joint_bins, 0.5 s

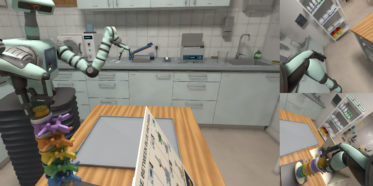R joints -22 79 70 80 132 -120 13, 270 -667 1158, 0 0 -100, 100 7 0, 5, tips -1 27 105, 27 52 105, 5 38 59. L joints 65 -14 25 108 44 -161 55, 535 167 1109, 0 0 -100, -100 0 0, 81, tips 13 10 103, 18 -89 104, 3 -90 105. Torso joints 269. Base. Camera 417 -988 1305, 17 91 -37, 98 -19 -1

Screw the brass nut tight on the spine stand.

128 128 128 128 128 128 128 0 133 127 126 122 131 128 128 128 128 128 128 128 128 128 128 128 255 128 128 128 128 128 128 128 128 128 128 128 128 128
